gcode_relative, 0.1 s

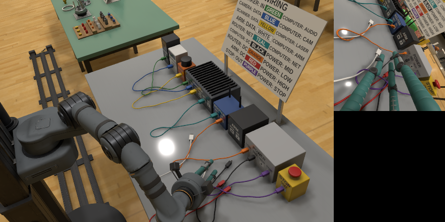R 558 -321 65, 72 54 -43, 34 26 90, 31. Base. Camera 241 -908 963, 23 70 -67, 90 -42 -12

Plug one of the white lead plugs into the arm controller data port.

G91 G1 X-8.2 Y1.1 Z-4.7 A-0.3 B-0.1 C2.1 S30.8
